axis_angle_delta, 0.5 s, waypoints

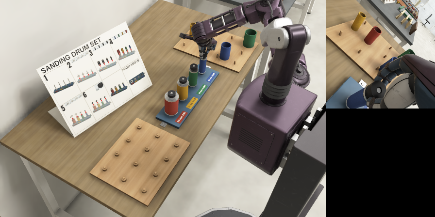R 506 -358 119, 0 1 -100, 22 -97 -1, 25, tips 14 20 104, 20 58 105, 5 58 105, -9 36 47, -18 35 43. Base. Camera -154 659 1107, 44 -50 -74, -75 -66 0

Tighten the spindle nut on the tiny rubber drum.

position: -0.1 0.0 0.1; rotation: -0.19 0.95 -0.25 0.1; gripper: 3.5; thumb: 0.0 -0.7 0.0; index: 0.1 0.6 0.0; middle: 0.0 0.6 0.0; ring: 0.0 0.0 0.0; little: 0.0 0.0 0.0
base: 0.0 0.0 0.0
